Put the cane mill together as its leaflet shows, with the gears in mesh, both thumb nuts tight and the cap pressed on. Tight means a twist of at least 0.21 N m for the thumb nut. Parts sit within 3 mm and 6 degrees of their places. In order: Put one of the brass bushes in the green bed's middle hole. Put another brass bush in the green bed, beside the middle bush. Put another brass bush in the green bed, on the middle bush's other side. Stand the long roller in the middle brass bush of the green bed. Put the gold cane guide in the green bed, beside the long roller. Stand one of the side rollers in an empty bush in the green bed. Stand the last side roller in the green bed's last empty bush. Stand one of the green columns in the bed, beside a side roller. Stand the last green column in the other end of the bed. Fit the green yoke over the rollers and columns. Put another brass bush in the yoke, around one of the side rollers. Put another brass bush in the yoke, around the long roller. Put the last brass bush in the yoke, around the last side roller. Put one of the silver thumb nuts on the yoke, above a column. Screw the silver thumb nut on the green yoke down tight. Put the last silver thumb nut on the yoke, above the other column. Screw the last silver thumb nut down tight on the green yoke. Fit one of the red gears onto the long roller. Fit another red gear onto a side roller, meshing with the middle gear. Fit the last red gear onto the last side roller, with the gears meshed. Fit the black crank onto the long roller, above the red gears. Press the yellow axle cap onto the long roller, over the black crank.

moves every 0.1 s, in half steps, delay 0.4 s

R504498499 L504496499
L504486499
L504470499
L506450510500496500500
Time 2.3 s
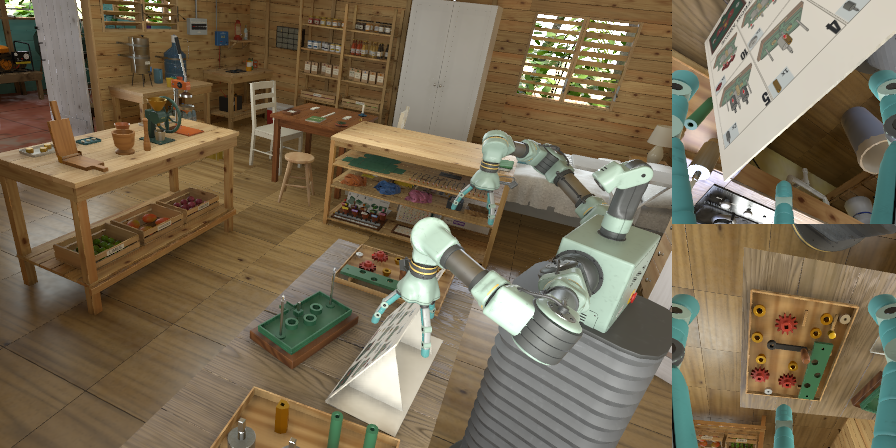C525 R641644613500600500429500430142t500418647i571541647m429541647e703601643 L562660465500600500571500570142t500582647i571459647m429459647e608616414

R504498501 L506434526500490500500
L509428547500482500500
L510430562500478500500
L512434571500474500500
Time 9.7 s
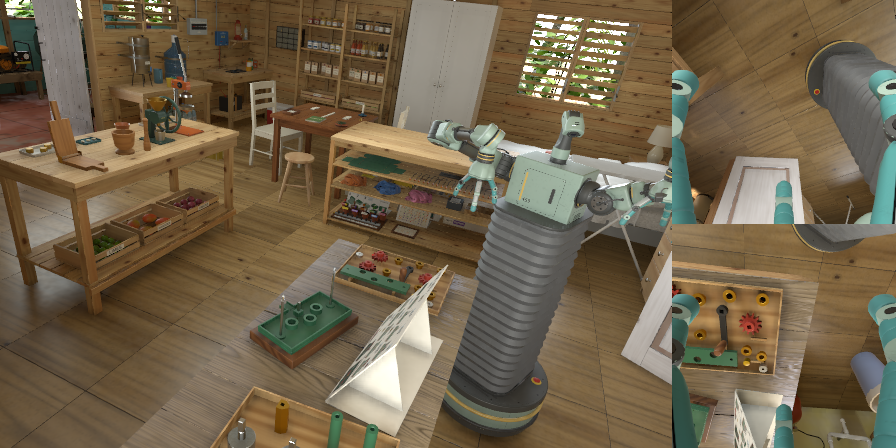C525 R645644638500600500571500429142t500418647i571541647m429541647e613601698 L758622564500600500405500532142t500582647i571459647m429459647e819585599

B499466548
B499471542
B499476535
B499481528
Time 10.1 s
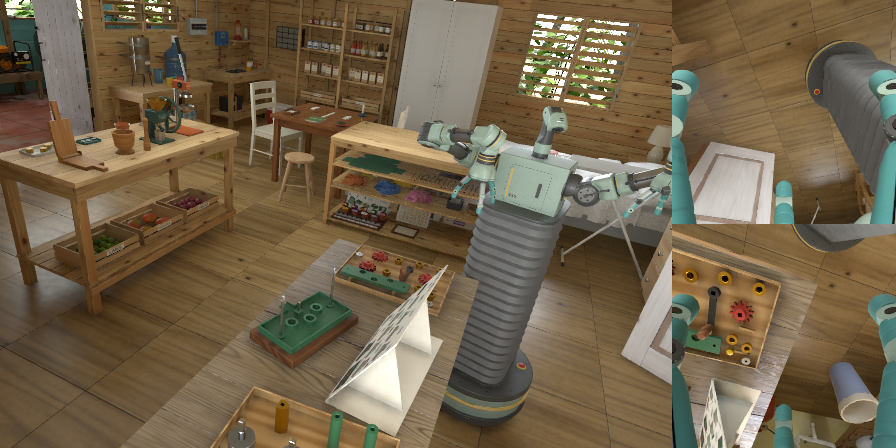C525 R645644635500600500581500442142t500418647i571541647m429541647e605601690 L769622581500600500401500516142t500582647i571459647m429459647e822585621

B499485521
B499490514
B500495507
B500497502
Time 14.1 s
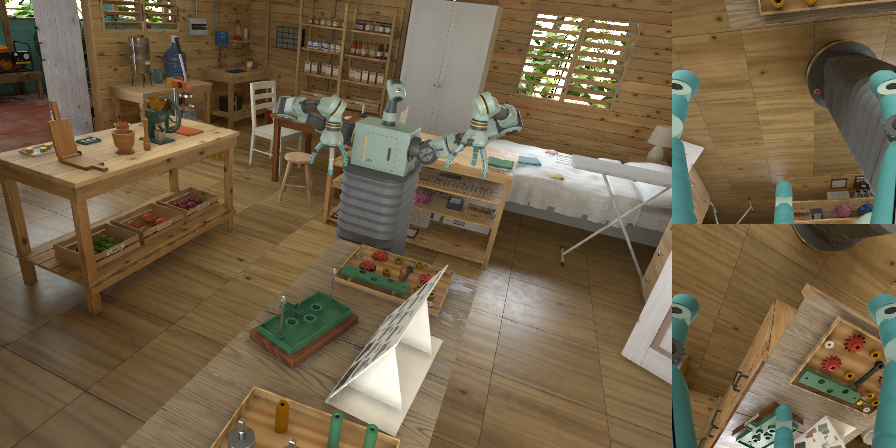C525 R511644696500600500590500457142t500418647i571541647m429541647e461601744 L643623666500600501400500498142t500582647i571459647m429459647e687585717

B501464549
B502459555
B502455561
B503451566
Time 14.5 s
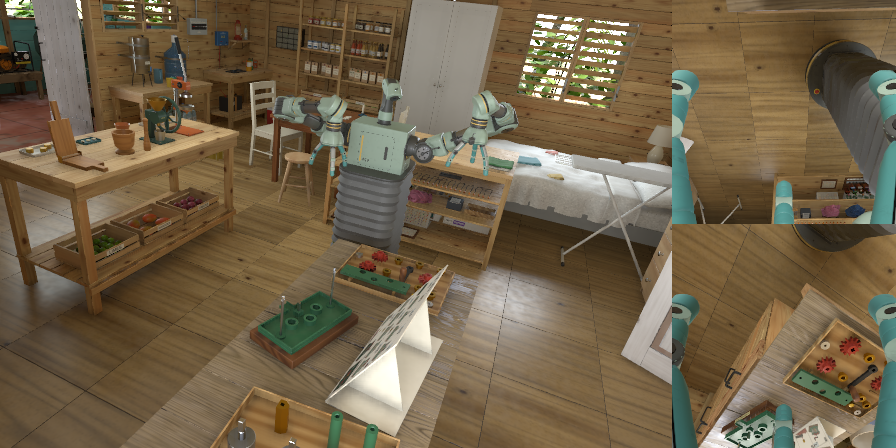C525 R510644695500600500593500464142t500418647i571541647m429541647e457601740 L644622675500600501400500491142t500582647i571459647m429459647e685585727

B503448570
B503445575
B503442579
B503439582
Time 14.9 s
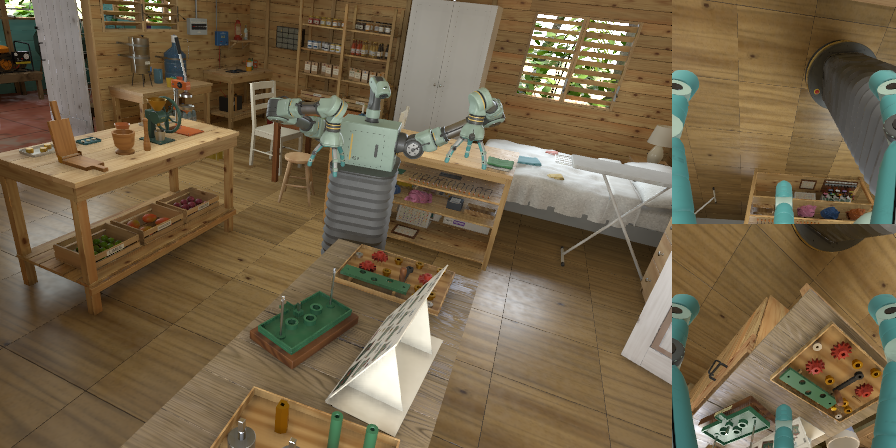C525 R510644692500600500598500479142t500418647i571541647m429541647e451601728 L645622692500600501403500475142t500582647i571459647m429459647e678585750

B504437584
B504436586
B505435588
B505434589
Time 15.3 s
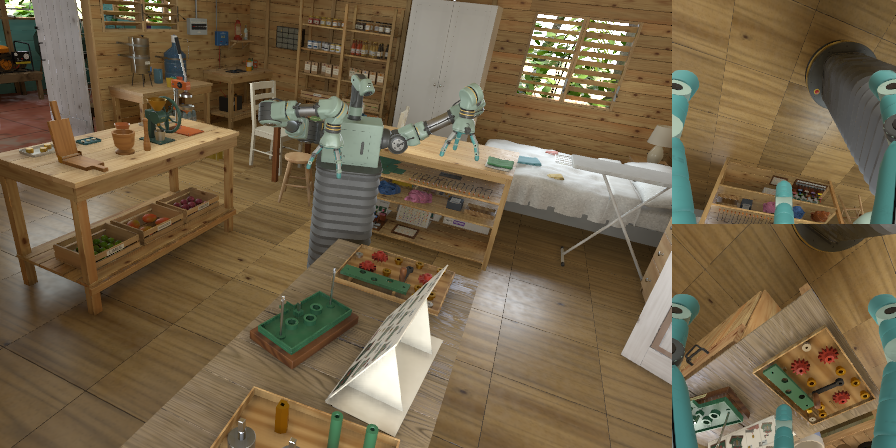C525 R510644687500600500600500500142t500418647i571541647m429541647e445601710 L642622716500600500410500456142t500582647i571459647m429459647e662585780

B505434589
B504435588
B504435588
B504436586
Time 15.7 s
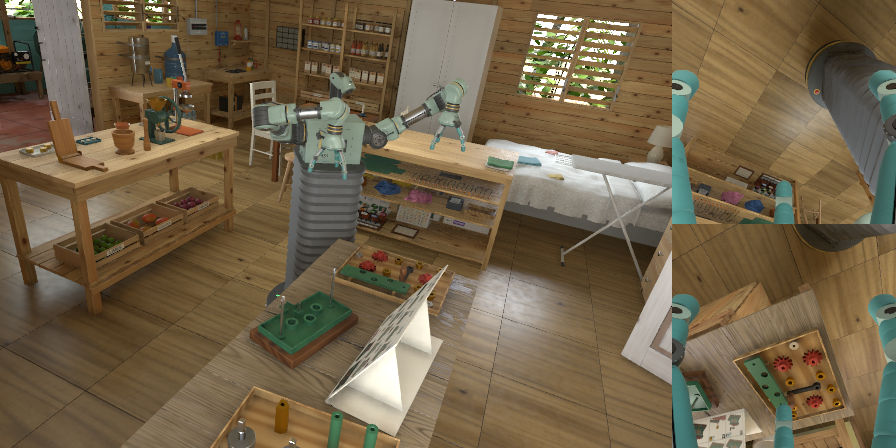C525 R512644683500600500597500525142t500418647i571541647m429541647e443601688 L633622743500600500424500435142t500582647i571459647m429459647e637585809

B504438584
B504440581
B504442578
B503445574
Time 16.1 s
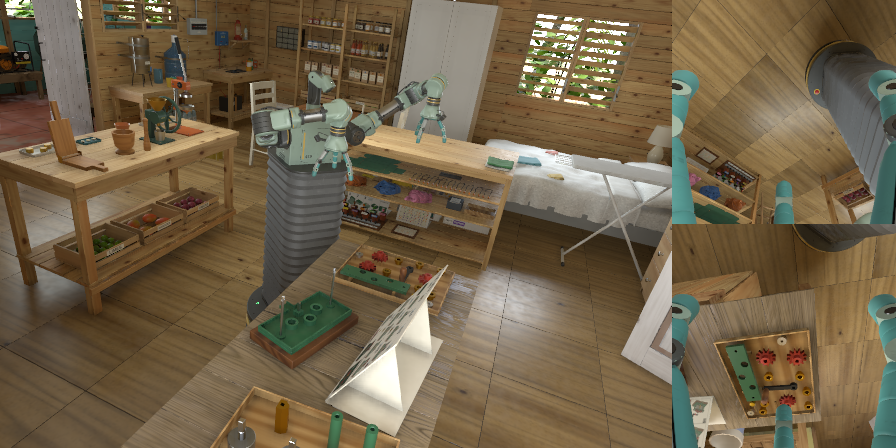C525 R515644678500600500588500548142t500418647i571541647m429541647e447601666 L617622767500600500443500418142t500582647i571459647m429459647e603585832

B503448570
B502452565
B502456560
B501460554
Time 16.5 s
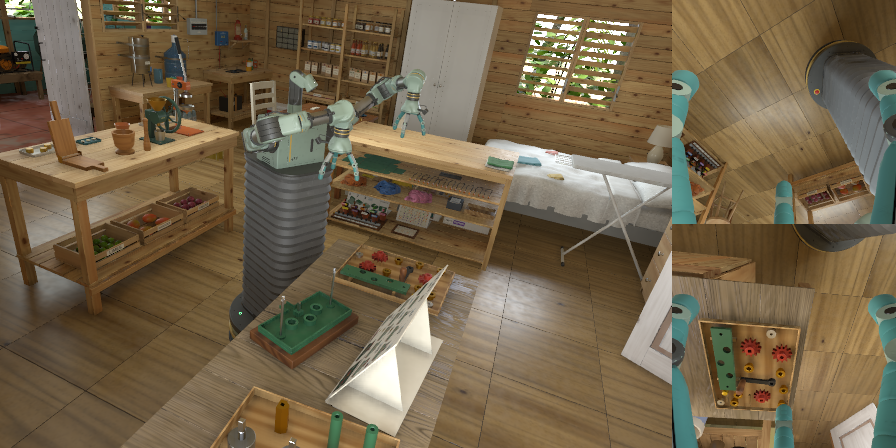C525 R518644675500600500574500568142t500418647i571541647m429541647e456601647 L597622785500600500464500407142t500582647i571459647m429459647e568585845

B501464548
B501469541
B501474535
B501479528
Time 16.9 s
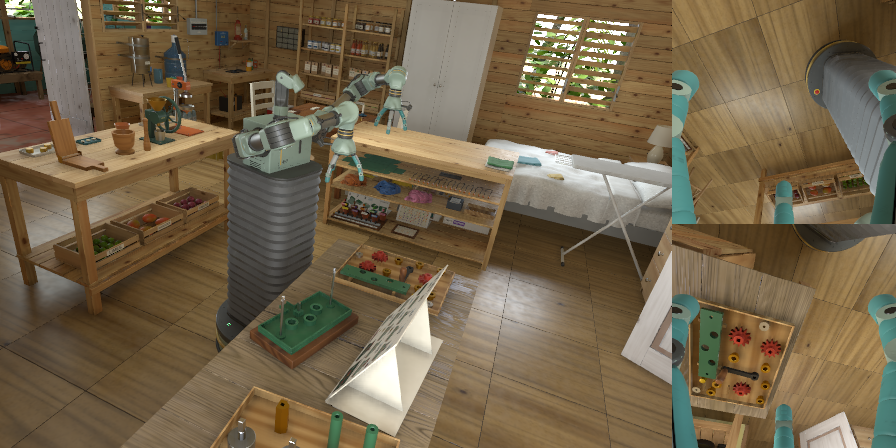C525 R522644672500600500560500580142t500418647i571541647m429541647e465601634 L578622795500600500482500402142t500582647i571459647m429459647e539585850

B500485521
B500490514
hold
B501498497
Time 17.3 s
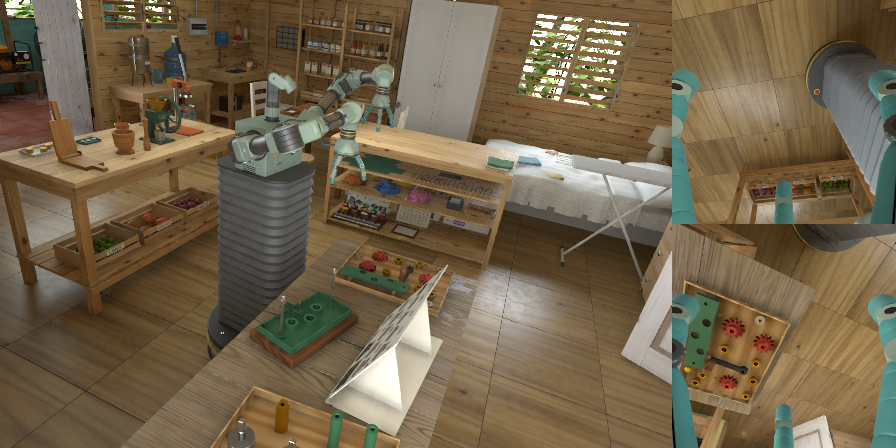C525 R524644671500600500549500587142t500418647i571541647m429541647e473601626 L564622800500600500494500400142t500582647i571459647m429459647e519585849

B502498487
B505495476
B507493464
B509490453
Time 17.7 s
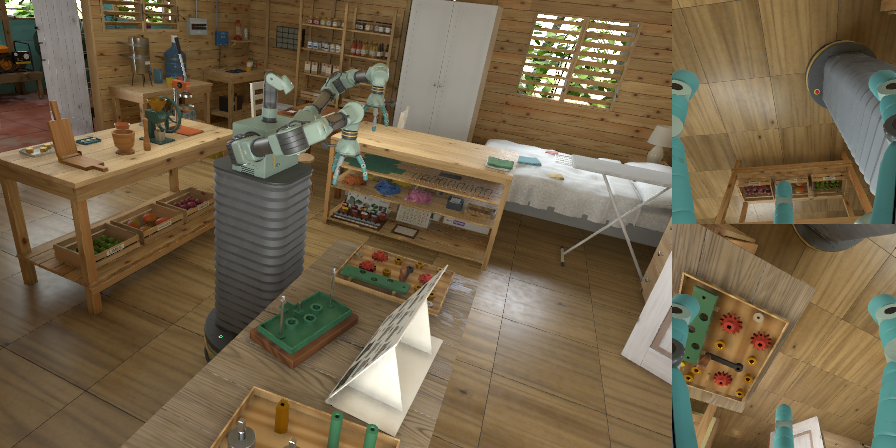C525 R525644671500600500545500589142t500418647i571541647m429541647e476601624 L560622802500600500499500400142t500582647i571459647m429459647e512585849

B510488444
B512486436
B513485429
B513484424
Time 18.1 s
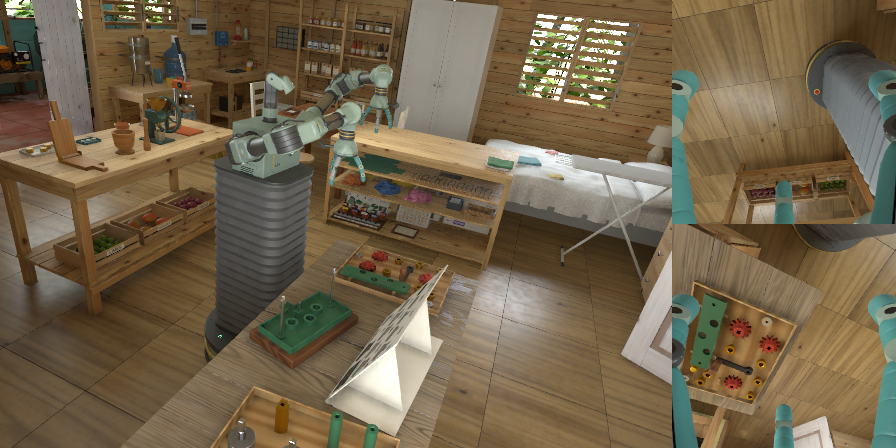C525 R522644665500600500551501586142t500418647i571541647m429541647e469601619 L564622793500600500493500400142t500582647i571459647m429459647e519585841

B514483420
B515483417
B515482416
B514482418
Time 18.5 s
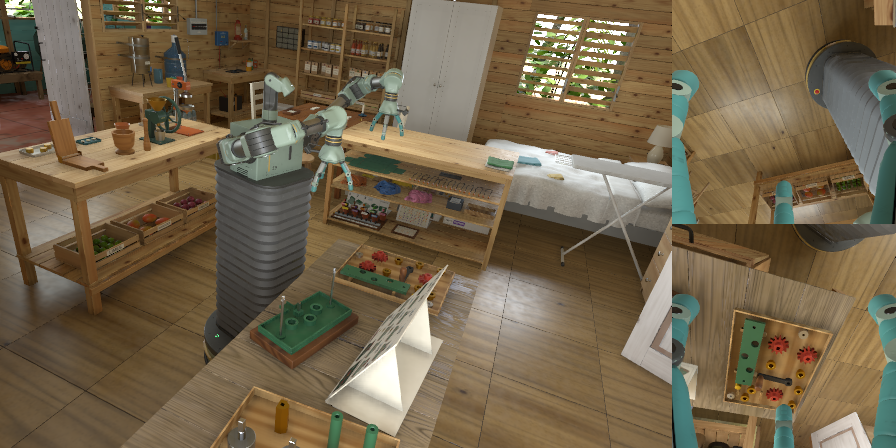C525 R508644642500600500565500576142t500418647i571541647m429541647e448601608 L573622761500600500475500403142t500582647i571459647m429459647e537585818

B514483420
B514484424
B513485430
B511487438
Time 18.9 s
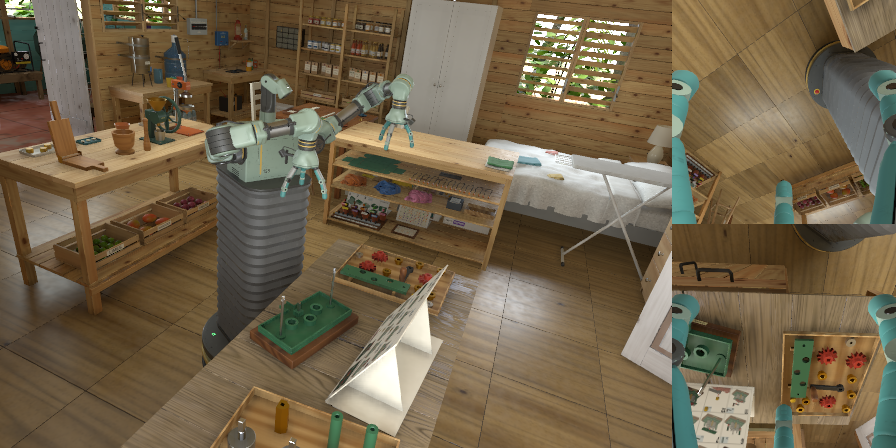C525 R485644620500600500581500558142t500418647i571541647m429541647e419601600 L576622720500600500453500412142t500582647i571459647m429459647e554585784

B510489446
B508491455
B506493466
B504495477
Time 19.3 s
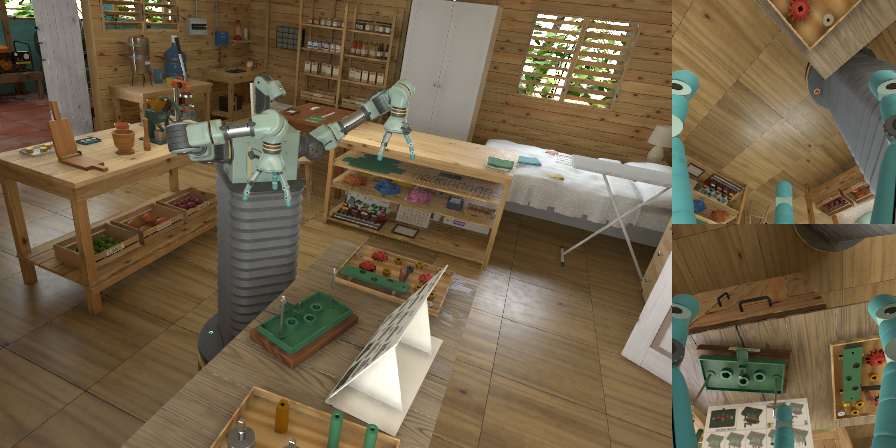C525 R456644602500600500593500537142t500418647i571541647m429541647e385601599 L568622677500600501433500425142t500582647i571459647m429459647e563585742

B503498488
hold
hold
hold
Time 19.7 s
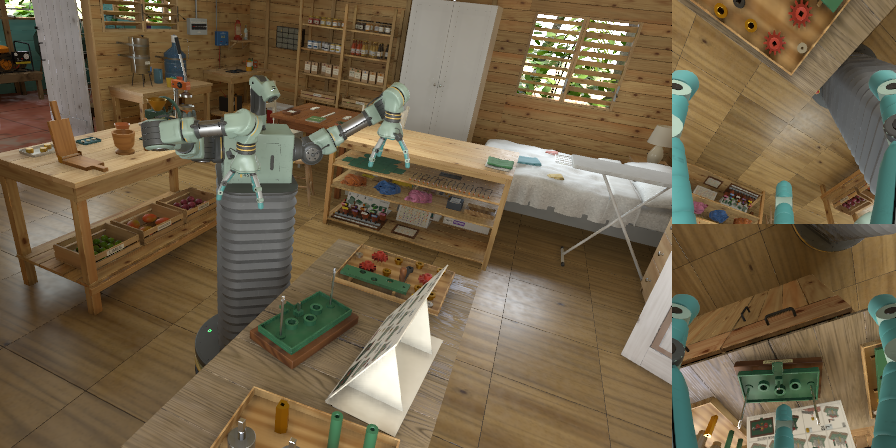C525 R441644596500600500596500527142t500418647i571541647m429541647e373601601 L561622659500600501425500433142t500582647i571459647m429459647e563585727

hold
hold
hold
B500500502
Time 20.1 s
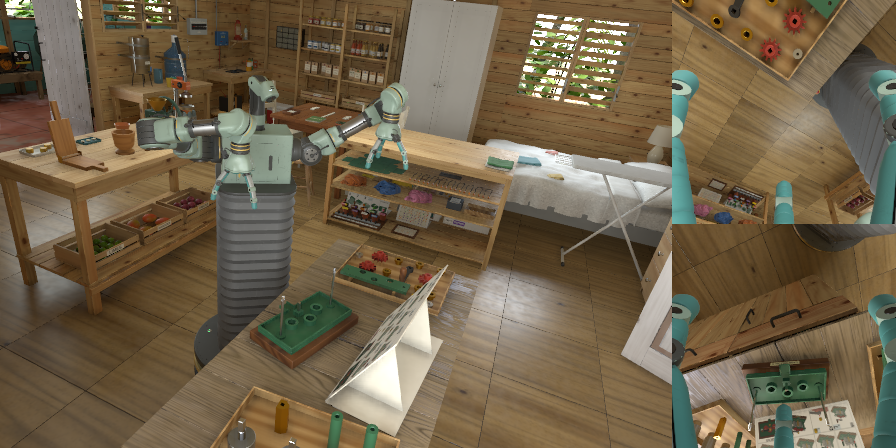C525 R439644596500600500597500525142t500418647i571541647m429541647e370601601 L560622656500600500424500435142t500582647i571459647m429459647e563585723

B500500507
B501501513
B501502520
B502502526
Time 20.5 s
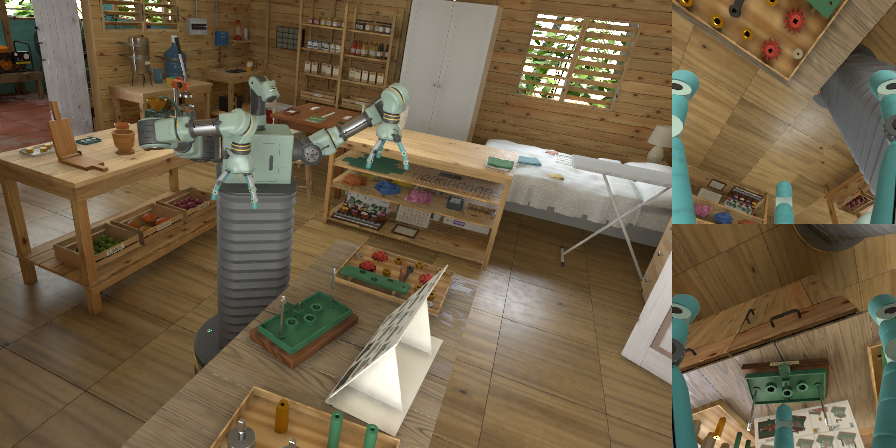C525 R439644595500600500597500525142t500418647i571541647m429541647e370601601 L560622656500600500424500435142t500582647i571459647m429459647e563585723

B502502533
B502503539
B502504545
B503504550
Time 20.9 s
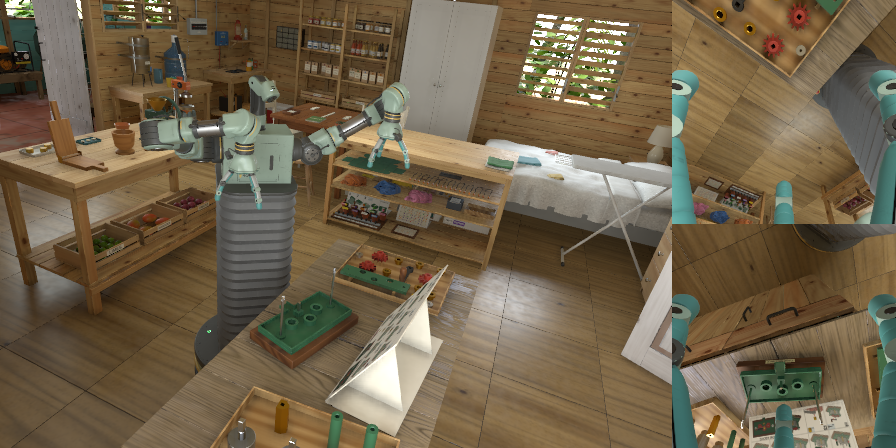C525 R443644596500600500596500528142t500418647i571541647m429541647e374601599 L562622660500600500426500432142t500582647i571459647m429459647e563585727

B503504555
B503505561
B503505566
B504505570
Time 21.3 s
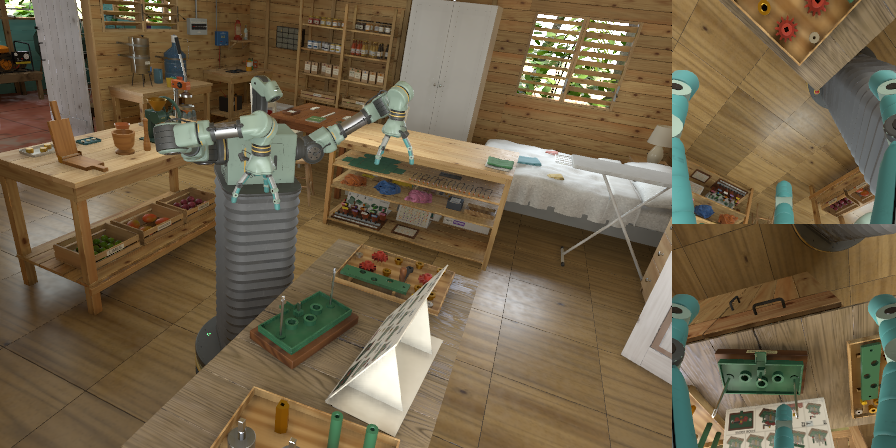C525 R456644597500600500592500538142t500418647i571541647m429541647e388601593 L568622673500600500434500425142t500582647i571459647m429459647e562585741

B504505573
B504506577
B504507581
B504507584
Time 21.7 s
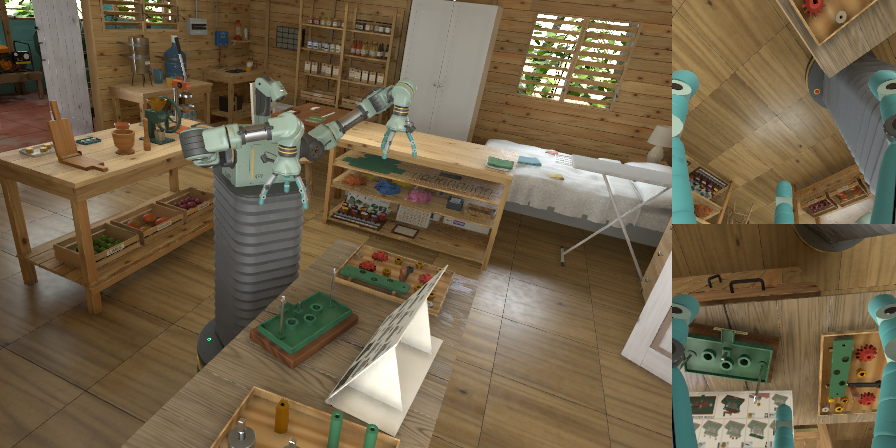C525 R477644602500600500585500553142t500418647i571541647m429541647e410601586 L574622696500600500448500415142t500582647i571459647m429459647e557585762

B504507586
B505507587
B505507588
B504507589
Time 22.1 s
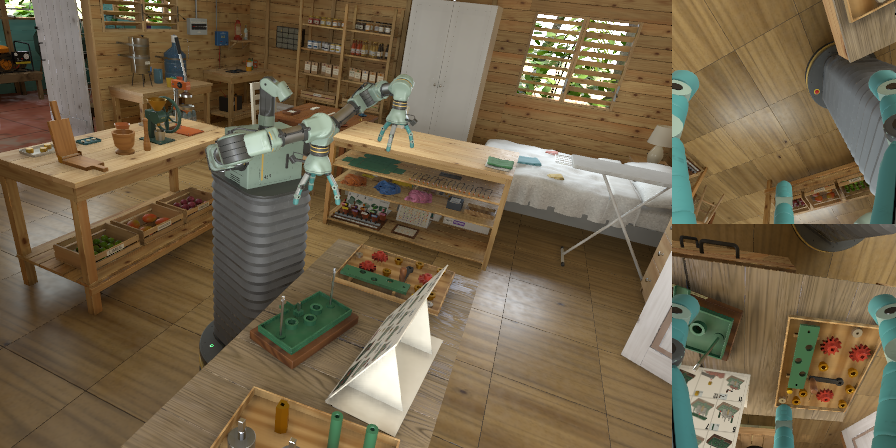C525 R502644613500600500571500571142t500418647i571541647m429541647e440601584 L576622726500600500468500405142t500582647i571459647m429459647e545585786

B504507590
B505507590
B505506590
B504507588
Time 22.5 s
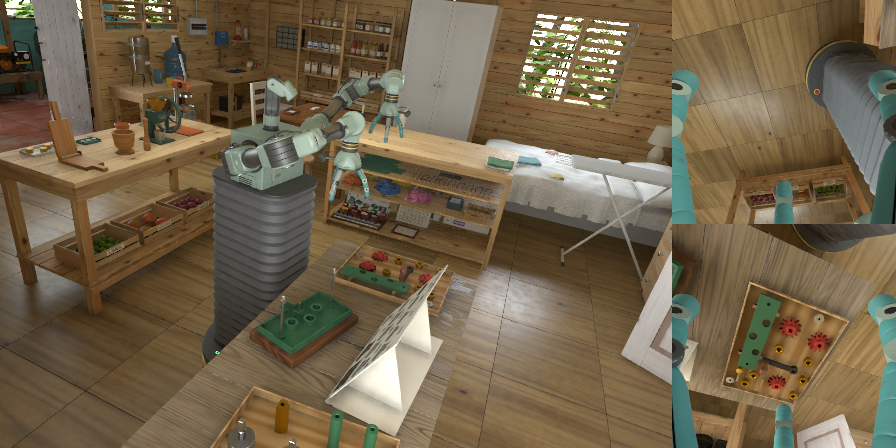C525 R527644633500600500551500586142t500418647i571541647m429541647e474601588 L570622761500600500492500400142t500582647i571459647m429459647e525585811

B504507586
B504507584
B504506582
B504506579
